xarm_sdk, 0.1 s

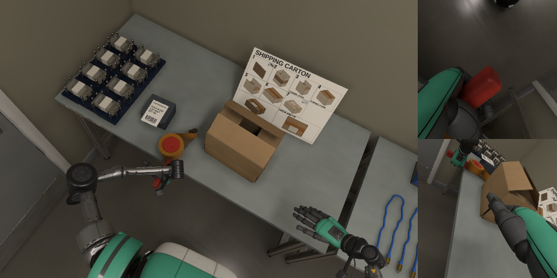R 436 -306 1022, 6 16 -98, 37 91 18, 17, tips 55 104 74, 23 131 110, 4 140 114, -15 132 110, -34 111 97. L 423 339 818, 6 88 -47, 3 47 88, 46, tips 8 30 114, 19 -32 105, 6 -31 75, -8 -24 78, -27 -58 111. Base. Camera 96 20 2122, 41 12 -91, 44 -90 8
right.set_servo_cartesian([435.8, -306.3, 1021.6, 169.9, -0.1, 157.9])
right.set_gripper_position(148)
right.move_thumb(55.3, 103.9, 74.3)
right.move_index(23.3, 130.9, 109.9)
right.move_middle(3.6, 140.3, 114.4)
right.move_ring(-14.6, 132.4, 109.7)
right.move_little(-33.6, 111.1, 97.4)
left.set_servo_cartesian([423.1, 339.3, 817.5, 117.9, -0.1, 176.0])
left.set_gripper_position(408)
left.move_thumb(8.4, 29.5, 113.5)
left.move_index(19.3, -32.4, 105.1)
left.move_middle(5.9, -30.8, 75.0)
left.move_ring(-8.0, -24.1, 77.9)
left.move_little(-26.8, -58.0, 111.5)
base.move(0.0, 0.0, 0.0)

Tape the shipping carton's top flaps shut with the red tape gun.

right.set_gripper_position(62)
right.move_thumb(55.3, 103.8, 74.3)
right.move_index(21.8, 121.6, 116.1)
right.move_middle(3.6, 127.3, 122.8)
right.move_ring(-13.1, 119.7, 117.7)
right.move_little(-32.2, 104.2, 101.9)
left.set_servo_cartesian([423.2, 339.2, 817.7, 118.1, 0.0, 176.1])
left.set_gripper_position(410)
left.move_thumb(8.2, 29.5, 113.5)
left.move_index(19.1, -32.7, 105.8)
left.move_middle(5.9, -30.5, 75.7)
left.move_ring(-8.1, -24.1, 78.4)
left.move_little(-26.8, -57.7, 111.4)
base.move(-0.1, 0.0, 0.0)
